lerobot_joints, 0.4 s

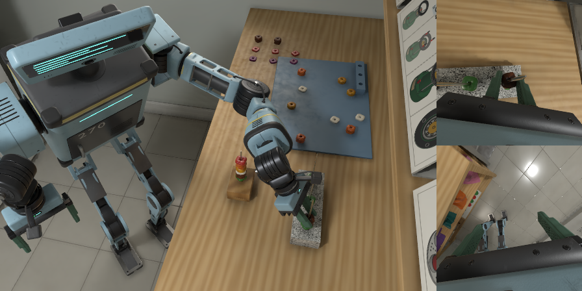R joints 4 133 39 112 128 -81 43, 432 -291 243, 0 0 -100, 0 -100 0, 110. L joints 105 27 -65 69 -139 84 59, 738 266 91, 52 23 -82, 40 -92 0, 29. Torso joints 380. Base. Camera 1048 -246 1055, -53 38 -76, 62 78 -4
{"right_j1.pos": 3.9, "right_j2.pos": 132.8, "right_j3.pos": 39.2, "right_j4.pos": 112.5, "right_j5.pos": 127.6, "right_j6.pos": -81.4, "right_j7.pos": 43.2, "right_grip.pos": 100, "left_j1.pos": 104.8, "left_j2.pos": 27.0, "left_j3.pos": -65.3, "left_j4.pos": 69.2, "left_j5.pos": -138.7, "left_j6.pos": 84.3, "left_j7.pos": 59.4, "left_grip.pos": 26, "t1.pos": 380.3, "forward.pos": 0.0, "left.pos": 0.0, "turn_left.pos": 0.0}

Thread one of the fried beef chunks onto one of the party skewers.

{"right_j1.pos": 3.8, "right_j2.pos": 132.8, "right_j3.pos": 39.2, "right_j4.pos": 112.4, "right_j5.pos": 127.6, "right_j6.pos": -81.3, "right_j7.pos": 43.2, "right_grip.pos": 100, "left_j1.pos": 104.2, "left_j2.pos": 26.9, "left_j3.pos": -65.5, "left_j4.pos": 68.6, "left_j5.pos": -139.0, "left_j6.pos": 83.5, "left_j7.pos": 59.5, "left_grip.pos": 21, "t1.pos": 380.3, "forward.pos": 0.0, "left.pos": 0.1, "turn_left.pos": 0.0}
